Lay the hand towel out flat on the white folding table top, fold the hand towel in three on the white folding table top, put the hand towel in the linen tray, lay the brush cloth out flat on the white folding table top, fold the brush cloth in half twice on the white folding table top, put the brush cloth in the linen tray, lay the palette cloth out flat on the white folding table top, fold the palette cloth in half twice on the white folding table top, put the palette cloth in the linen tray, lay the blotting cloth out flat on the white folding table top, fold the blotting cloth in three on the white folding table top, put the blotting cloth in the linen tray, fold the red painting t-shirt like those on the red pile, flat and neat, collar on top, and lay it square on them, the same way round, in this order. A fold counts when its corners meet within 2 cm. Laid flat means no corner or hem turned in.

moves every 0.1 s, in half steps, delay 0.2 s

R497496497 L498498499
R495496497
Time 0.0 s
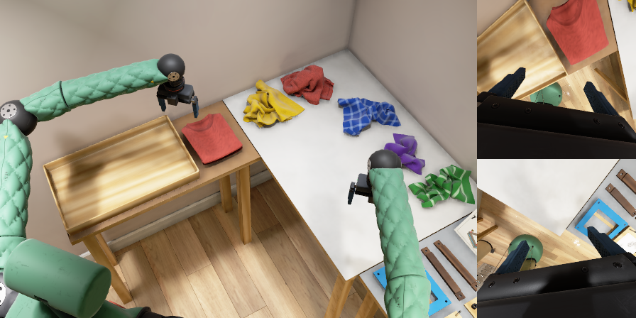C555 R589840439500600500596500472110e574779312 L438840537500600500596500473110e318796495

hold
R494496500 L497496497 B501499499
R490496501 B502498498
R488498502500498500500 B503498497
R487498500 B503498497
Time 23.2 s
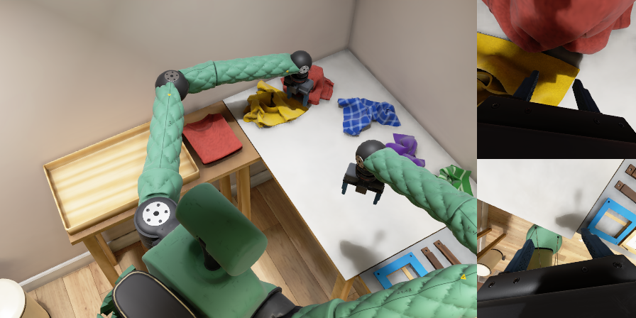C555 R583842449500600500592500460088e625737340 L548897597500600500580499440068e430824552

L499516504502520499500e521510500
L498502501
hold
hold
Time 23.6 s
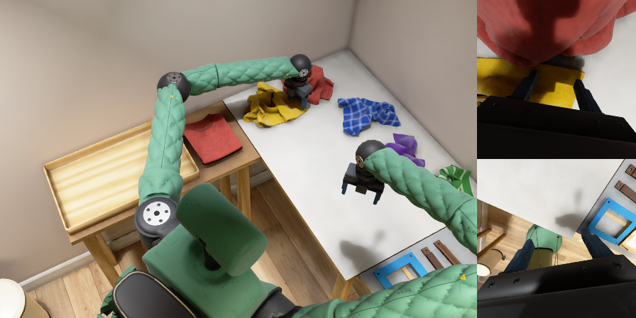C555 R583842449500600500592500460088e625737340 L548903599501600500567499426068e431826552

L499498498
L500502500
L502506499
L501506498
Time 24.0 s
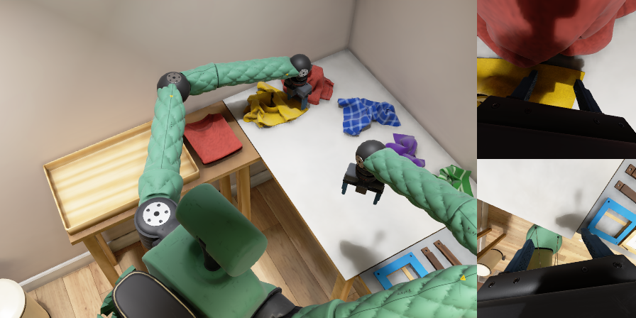C555 R583842449500600500592500460088e625738340 L548903599501600500567499426068e431826552

L501506496
L499506496
L499508496
L499510496
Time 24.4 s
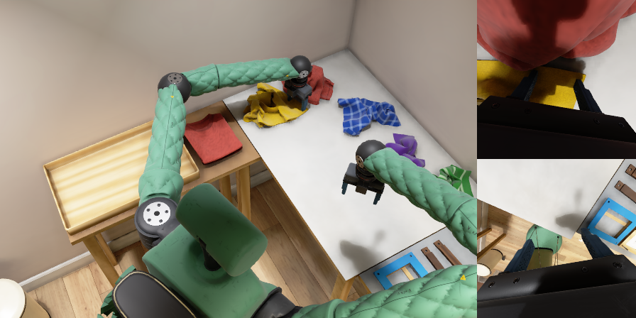C555 R583842449500600500592500460088e625738340 L548905599501600500567499426068e431827552

L499514496
L499496498
hold
hold
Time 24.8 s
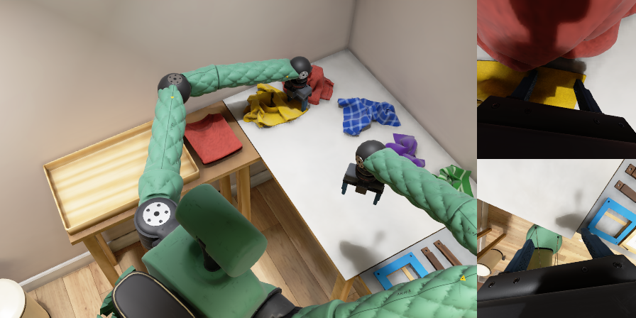C555 R583842449500600500592500460088e625738340 L548906599501600500567500426068e431828552

L499498496
hold
hold
hold
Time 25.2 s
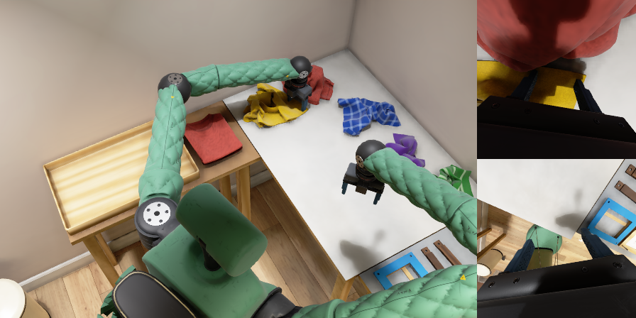C555 R583842449500600500592500460088e625738340 L548905599501600500567499426068e431827552

L499500496
L499502496
hold
L499502496500500500494
hold
L499504496
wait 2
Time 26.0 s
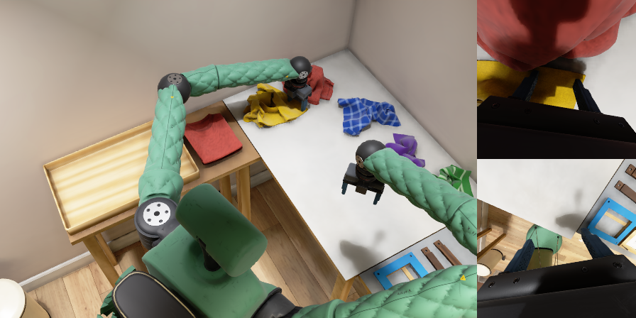C555 R583842449500600500592500460088e625738340 L548906599501600500567499426062e431828552

hold
L497502497499500502494
hold
L499504498500500500500
hold
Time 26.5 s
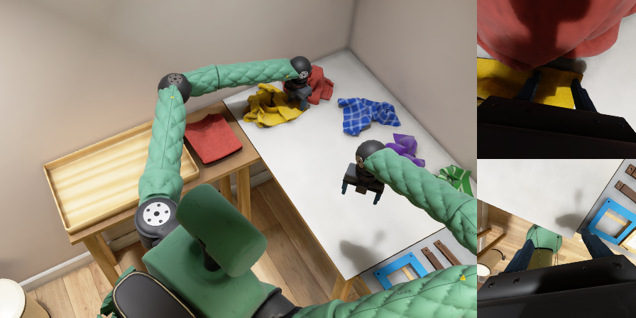C555 R583842449500600500592500460088e625738340 L548906599500600500567500426057e432828552

L499504496500500500494
hold
L499502496
hold
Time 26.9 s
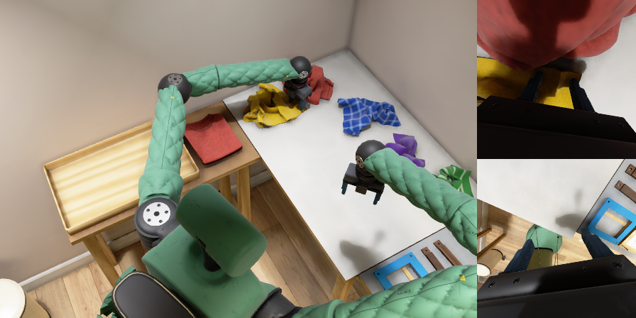C555 R583842449500600500592500460088e625738340 L548906599501600500567499426051e432828552

L499504498500500500495
hold
hold
L499502496
L499502496500500500494
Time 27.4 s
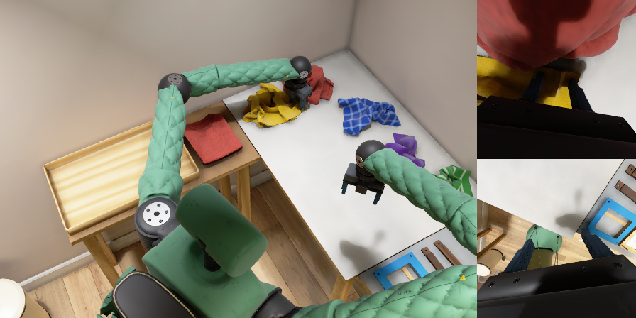C555 R583842449500600500592500460088e625738340 L548906599501600500567499426046e432828552

L499504496
hold
hold
L499502498500500500494
hold
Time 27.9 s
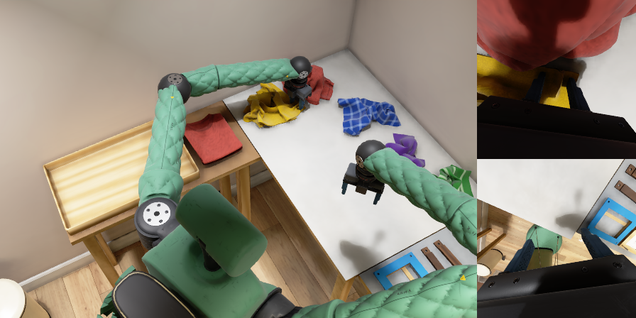C555 R583842449500600500592500460088e625738340 L548906599501600500567499426041e431828552

L499504496
hold
L499504496501500502494
hold
L499502498500500500500
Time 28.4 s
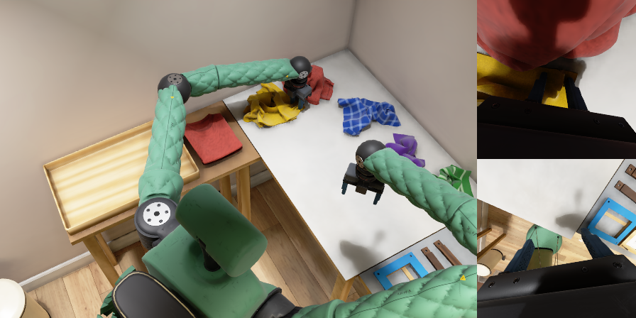C555 R583842449500600500592500460088e625738340 L548906599501600500567499426035e431828552

hold
hold
L499504496
L499504496500500500504
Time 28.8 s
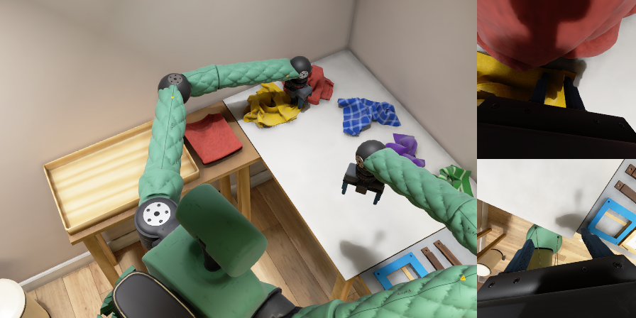C555 R583842449500600500592500460088e625738340 L548906599501600500567499426030e432828552

hold
L499504496500500500497
hold
hold
L499502498501500502493
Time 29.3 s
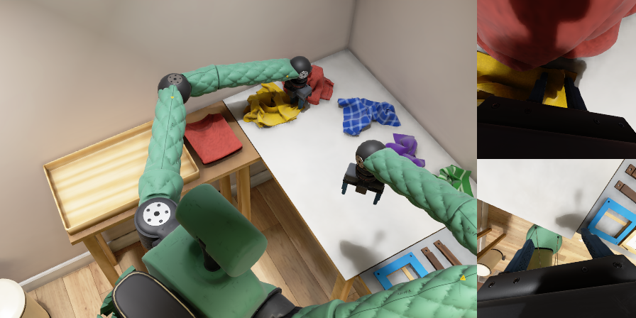C555 R583842449500600500592500460088e625738340 L548906599501600500567499426033e431828552

hold
L499504496500500500500
hold
L498504499500500500493
